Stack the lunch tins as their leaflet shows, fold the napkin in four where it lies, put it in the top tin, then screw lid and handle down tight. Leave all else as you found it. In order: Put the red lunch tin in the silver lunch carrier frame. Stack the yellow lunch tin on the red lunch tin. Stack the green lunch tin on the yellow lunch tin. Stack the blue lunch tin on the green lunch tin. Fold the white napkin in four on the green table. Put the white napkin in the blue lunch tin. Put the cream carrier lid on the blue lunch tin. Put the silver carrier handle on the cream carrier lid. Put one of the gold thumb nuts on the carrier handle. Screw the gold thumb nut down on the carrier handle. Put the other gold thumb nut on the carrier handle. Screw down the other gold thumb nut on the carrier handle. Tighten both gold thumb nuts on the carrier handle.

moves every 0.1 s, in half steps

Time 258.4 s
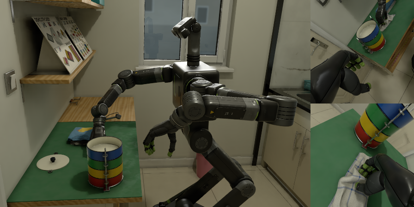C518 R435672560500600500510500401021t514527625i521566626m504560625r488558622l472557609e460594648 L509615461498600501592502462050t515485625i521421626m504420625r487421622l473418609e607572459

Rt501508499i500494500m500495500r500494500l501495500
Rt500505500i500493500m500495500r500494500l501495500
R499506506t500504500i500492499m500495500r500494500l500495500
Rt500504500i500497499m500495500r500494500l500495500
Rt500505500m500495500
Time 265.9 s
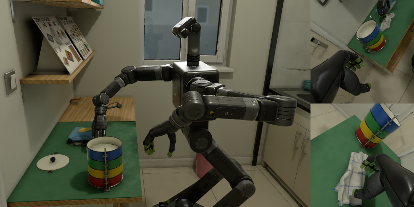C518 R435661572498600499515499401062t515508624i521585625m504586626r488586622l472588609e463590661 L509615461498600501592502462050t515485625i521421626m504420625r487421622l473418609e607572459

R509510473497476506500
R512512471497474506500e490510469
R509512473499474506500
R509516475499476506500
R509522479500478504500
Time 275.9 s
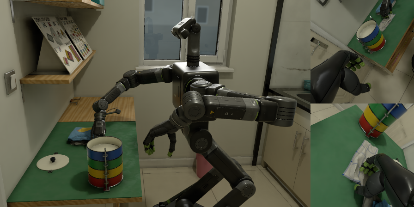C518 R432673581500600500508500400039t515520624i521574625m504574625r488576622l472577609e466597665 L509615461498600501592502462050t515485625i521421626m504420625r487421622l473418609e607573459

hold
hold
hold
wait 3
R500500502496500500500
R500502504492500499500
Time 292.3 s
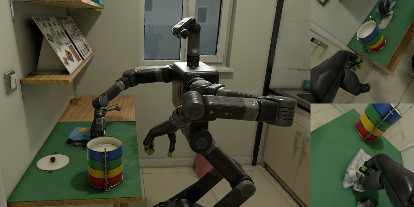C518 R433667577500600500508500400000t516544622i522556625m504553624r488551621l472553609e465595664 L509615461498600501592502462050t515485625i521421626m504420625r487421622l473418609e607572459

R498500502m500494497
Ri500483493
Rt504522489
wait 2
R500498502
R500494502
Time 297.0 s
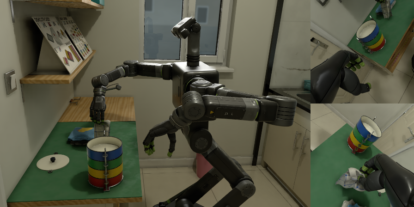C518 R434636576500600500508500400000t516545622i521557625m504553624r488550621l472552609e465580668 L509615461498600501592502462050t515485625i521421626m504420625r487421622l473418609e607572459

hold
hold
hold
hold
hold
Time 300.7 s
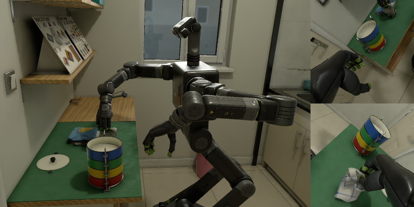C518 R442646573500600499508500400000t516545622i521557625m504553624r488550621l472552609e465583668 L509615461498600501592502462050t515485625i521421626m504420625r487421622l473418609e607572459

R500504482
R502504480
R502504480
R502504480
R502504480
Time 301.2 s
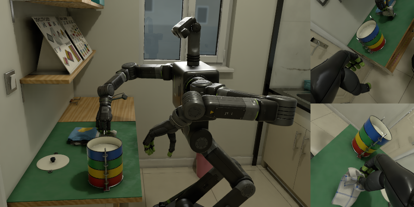C518 R443647568500600499508499400000t516545622i521557625m504553624r488550621l472552609e463584663 L509615461498600501592502462050t515485625i521421626m504420625r487421622l473418609e607572459

R502504480
R502504480
R502504482
R500506484
R500506484e492498481
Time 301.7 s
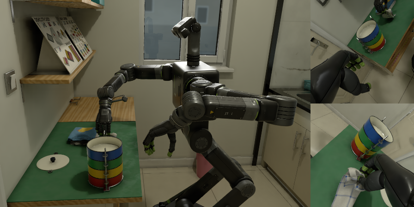C518 R444648562500600499508499400000t516545622i521557625m504553624r488550621l472552609e462585659 L509615461498600501592502462050t515485625i521421626m504420625r487421622l473418609e607572459

R502508482
R502510482
R504512482
R504512484
R502512484
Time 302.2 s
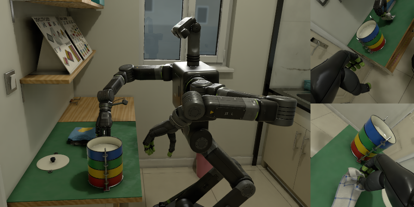C518 R445651557500600499508499400000t516545622i521557625m504553624r488550621l472552609e460586654 L509615461498600501592502462050t515485625i521421626m504420625r487421622l473418609e607572459

R499510488
R499508492
R500504496
hold
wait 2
R498502500
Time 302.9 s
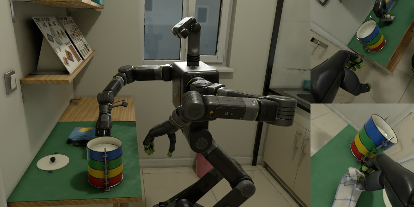C518 R445653555500600499508499400000t516545622i521557625m504553624r488550621l472552609e460587652 L509615461498600501592502462050t515485625i521421626m504420625r487421622l473418609e607572459

R498504498
R500510496
R501512494
R501516492
R501516490502500500500
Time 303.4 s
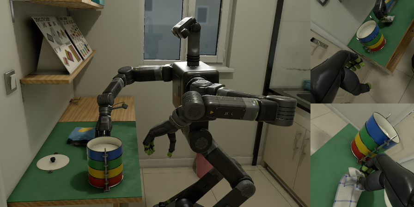C518 R445655554500600499508499400000t516545622i521557625m504553624r488550621l472552609e459589650 L509615461498600501592502462050t515485625i521421626m504420625r487421622l473418609e607572459

R501518488
R499516490
R501516492
R503514494e497504490
R500518496
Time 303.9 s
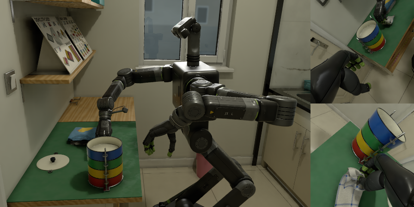C518 R445660551500600500508501400000t516545622i521557625m504553624r488550621l472552609e459591647 L509615461498600501592502462050t515485625i521421626m504420625r487421622l473418609e607572459

R498518498
R496518498
R498516498
R498512500
R498506500
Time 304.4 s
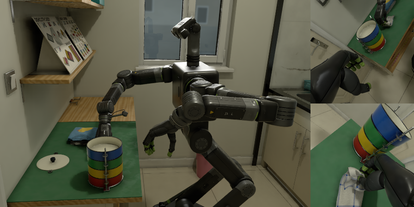C518 R445665550500600500508500400000t516545622i521557625m504553624r488550621l472552609e459593645 L509615461498600501592502462050t515485625i521421626m504420625r487421622l473418609e607572459

hold
R500500502
R500500502
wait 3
R500498504
R499496508
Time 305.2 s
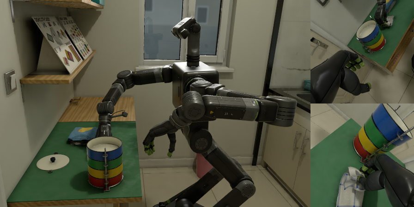C518 R445665550500600500508500400000t516545622i521557625m504553624r488550621l472552609e459594645 L509615461498600501592502462050t515485625i521421626m504420625r487421622l473418609e607572459

R496496514
R496494518
R495494522
R495494524
R497496524
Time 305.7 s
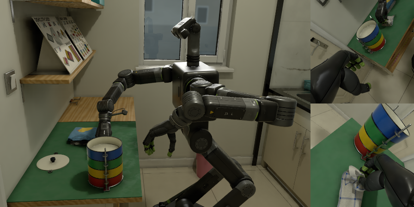C518 R444664555500600500508500400000t516545622i521557625m504553624r488550621l472552609e460593649 L509615461498600501592502462050t515485625i521421626m504420625r487421622l473418609e607572459

R497498524498500498500e504494519
R495500524
R493500523
R495500522
R495502522
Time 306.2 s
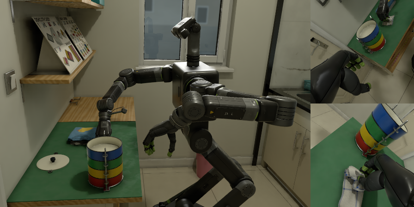C518 R443664560501600500508500400000t516545622i521557625m504553624r488550621l472552609e461593654 L509615461498600501592502462050t515485625i521421626m504420625r487421622l473418609e607572459

R493504521
R491506521
R492506519
R494508517
R495506511
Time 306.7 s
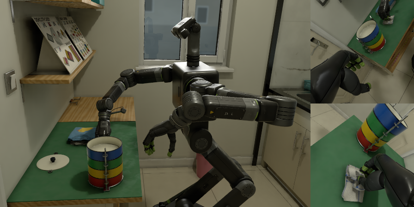C518 R442666565501600500508500400000t516545622i521557625m504553624r488550621l472552609e462594658 L509615461498600501592502462050t515485625i521421626m504420625r487421622l473418609e607572459

R497504508
R498502504
hold
hold
hold
R500496502504500500500
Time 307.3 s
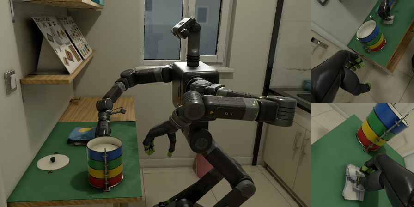C518 R441666565501600500508500400000t516545622i521557625m504553624r488550621l472552609e463594658 L509615461498600501592502462050t515485625i521421626m504420625r487421622l473418609e607572459

R500492502508500501500
R498486502514500502500
R498482502518500502500
R498480504516500504500
R500480504510500501500
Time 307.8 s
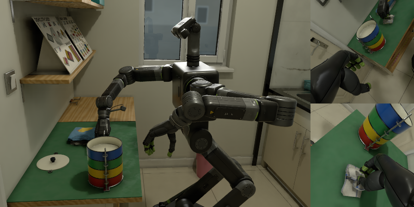C518 R441663566499599511508511401000t516545622i521557625m504553624r488550621l472552609e460589654 L509615461498600501592502462050t515485625i521421626m504420625r487421622l473418609e607572459

R497478506506500501500
R497480506
R498486504
R498492502
hold
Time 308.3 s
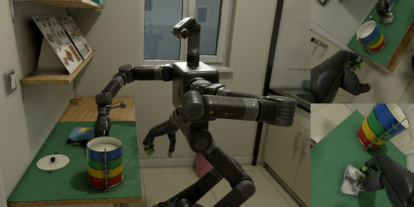C518 R441659567498599514508514401000t516545622i521557625m504553624r488550621l472552609e460586654 L509615461498600501592502462050t515485625i521421626m504420625r487421622l473418609e607572459

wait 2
R500498502
R500496502
R498488502e498488498
R498484502t503522489
R498480502
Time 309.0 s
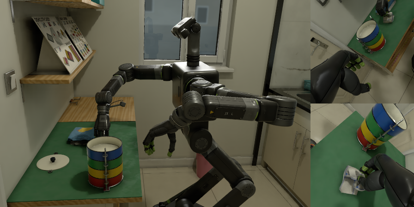C518 R441657567498599514508514401000t516545622i521557625m504553624r488550621l472552609e460584654 L509615461498600501592502462050t515485625i521421626m504420625r487421622l473418609e607572459

R498480504
R497480508
R499484512
R498490518
R498494520
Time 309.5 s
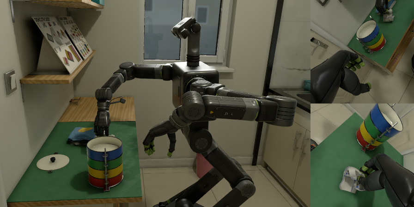C518 R440653569498599514508514401000t516545622i521557625m504553624r488550621l472552609e460582657 L509615461498600501592502462050t515485625i521421626m504420625r487421622l473418609e607572459

R496500520498500498500
R496502518
R496502514
R497498510
hold
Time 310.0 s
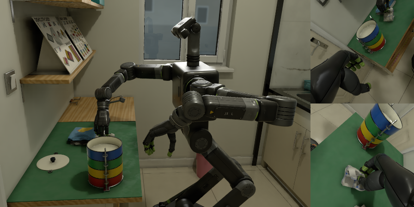C518 R439653573499599513508513401000t516545622i521557625m504553624r488550621l472552609e462583660 L509615461498600501592502462050t515485625i521421626m504420625r487421622l473418609e607572459

hold
hold
R498500502502500500500
R498500502504500500500
R498500502508500501500
R498500502514500502500
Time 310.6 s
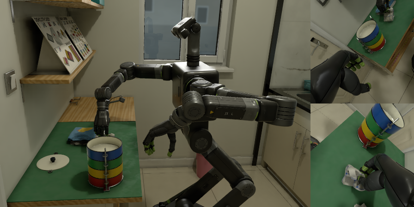C518 R439653573499598517508517402000t516545622i521557625m504553624r488550621l472552609e461582659 L509615461498600501592502462050t515485625i521421626m504420625r487421622l473418609e607572459

R498500500520500502500
R498504500524500503500e485474458
R498506500526500503500
R500508498528500503500
R498508496528500503500t503522489
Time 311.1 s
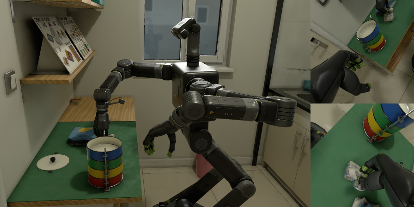C518 R439655573496592539507539408000t516545622i521557625m504553624r488550621l472552609e458577648 L509615461498600501592502462050t515485625i521421626m504420625r487421622l473418609e607573459

R499512494526500503500
R501514492524500503500
R503514488518500502500r500499500
R504514486510500501500
R502514486
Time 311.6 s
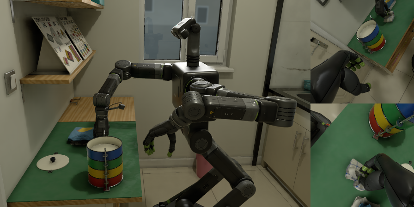C518 R439658571495585553506553416000t516545622i521557626m504553624r488550621l472552609e456577636 L509615461498600501592502462050t515485625i521421626m504420625r487421622l473418609e607573459

R502512486
R502512484
R502512484
R504514484
R504514484
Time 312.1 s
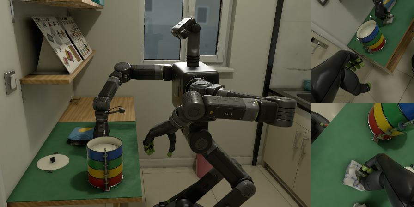C518 R440662566495585553506553415000t516545622i521557626m504553624r488549621l472552609e456579631 L509615461498600501592502462050t515485625i521421626m504420625r487421622l473418609e607573459

R506514487e501504478
R505512489
R501512490
R501514490
R501510492
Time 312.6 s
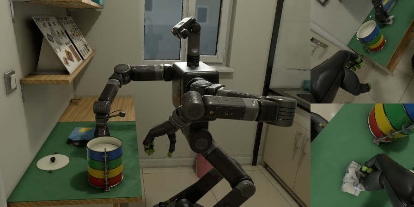C518 R441665563495585553507553415000t516545622i521557626m504553624r488549621l472552609e456581627 L509615461498600501592502462050t515485625i521421626m504420625r487421622l473418609e607572459

R498504496
R498500500
hold
hold
R500498504498500500500
R500498504494500499500
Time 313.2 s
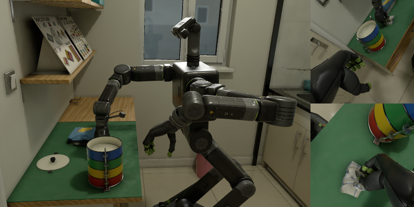C518 R441666562495585552506553415000t516545622i521557626m504553624r488549621l472552609e456582627 L509615461498600501592502462050t515485625i521421626m504420625r487421622l473418609e607572459

R499500506486500498500
R499500508482500498500
R499500512478500497500
R499500512476500497500
R499502512474498497500
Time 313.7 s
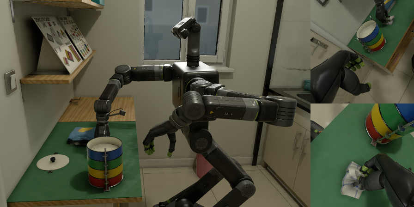C518 R441666564497592538507538408000t516545622i521557626m504553624r488549621l472552609e456584637 L509615461498600501592502462050t515485625i521421626m504420625r487421622l473418609e607572459

R499500510474500497500
R499502510476500497500
R499500508478500497500
R499500506484500498500l500499500
R498500504490500499500
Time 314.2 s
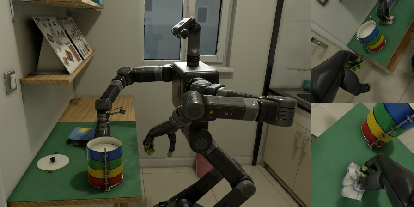C518 R441667565498598520508520402000t516545622i521557626m504553624r488549621l472552609e459589648 L509615461498600501592502462050t515485625i521421626m504420625r487421622l473418609e607572459

hold
hold
R500500502498500500500
Re498494500
hold
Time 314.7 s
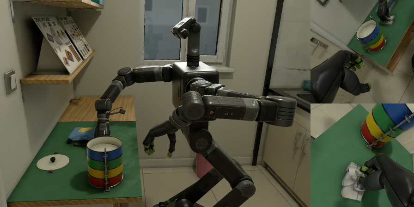C518 R441667565499599517509517402000t516545622i521557626m504553624r488549621l472551609e459590649 L509615461498600501592502462050t515485625i521421626m504420625r487421622l473418609e607572459

hold
R500498502
R500498504t502518491i499485494m501496498r499503501l500503500
R497498506t501499499i500500499m500508501r499510501l498512501
R497498508t500477502i500516500m500521501r499525501l499525501
R499496508t499470503i500521500m500524501r500527499
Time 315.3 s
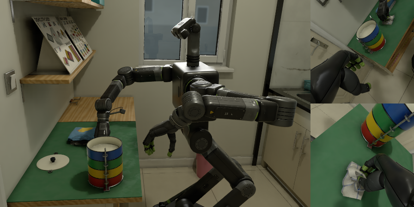C518 R441667566498599517509517402006t516540622i521560625m504562625r487561623l470564611e459589650 L509615461498600501592502462050t515485625i521421626m504420625r487421622l473418609e607573459

R499496510t499473502i500520500r501519499l501514499
R499496512i500510500m500508500l502509498
R499494510t500496500i500503500
R499488508m500501500
R497480506
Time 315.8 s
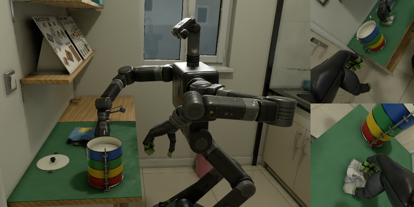C518 R441665568498599517509517402051t515514624i521580625m504580625r488580622l472582609e459588652 L509615461498600501592502462050t515485625i521421626m504420625r487421622l473418609e607573459

R498472504
R498466502498500500500
R498462502492500499500
R498462504486500498500
R497460506482500496500
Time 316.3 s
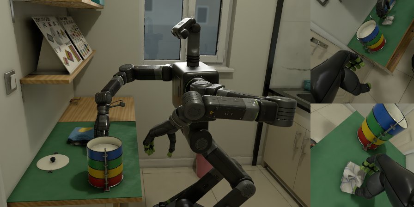C518 R440658568499599513509514401050t515514624i521580625m504580625r488580622l472582609e460586656 L509615461498600501592502462050t515485625i521421626m504420625r487421622l473418609e607573459

R499464506482500496500
R500468504484500498500
R500480504488500499500
hold
R498498502
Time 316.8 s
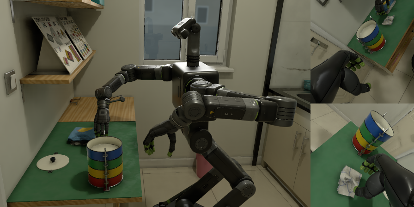C518 R440651568500600500509500400050t515514624i521580625m504580625r488580622l472582609e463587662 L509615461498600501592502462050t515485625i521421626m504420625r487421622l473418609e607573459

hold
hold
hold
Rt500497501i499504501m500495498r500499500
Rt500489501i498512501m500482489r500485494l501493500
Rt500480500i496520499m501470471r501466477l503475494
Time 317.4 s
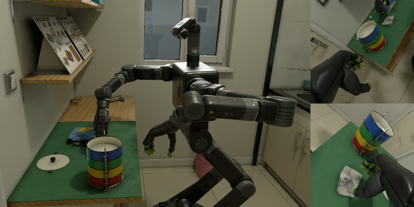C518 R440651568501600501509500400055t515507625i520588627m504566618r487569618l473577609e463587662 L509615461498600501592502462050t515485625i521421626m504420625r487421622l473418609e607573459

Rt500478498i495520497m502471458r502464459l507457471
Rt500484497i496513497m501486466r504480456l506466456
Rm501495480r502494473l504486463
Rm501499492l500501483
Rt500499500i500501500r500500498l501501495
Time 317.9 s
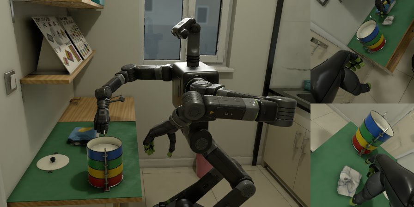C518 R440651568501600500509500400072t515488623i515605623m506544575r491540571l479539563e463587662 L509615461498600501592502462050t515485625i521421626m504420625r487421622l473418609e607573459

Rr499500495l500500496
hold
Rr500500498l500500498
Rr500500499
hold
R500500502500502500500t500505502i500489502e500492500
R500502502500506502500t500511502i500483502
